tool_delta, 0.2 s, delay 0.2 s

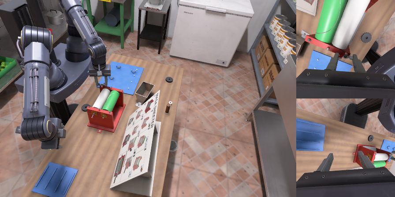R -306 728 427, -3 91 42, -7 -42 90, 72. L -201 774 808, 0 100 0, -99 0 -11, 40. Base. Camera 933, 6 73 68, 100 -8 0

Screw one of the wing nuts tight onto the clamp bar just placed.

R500500500 L499501500500500507488
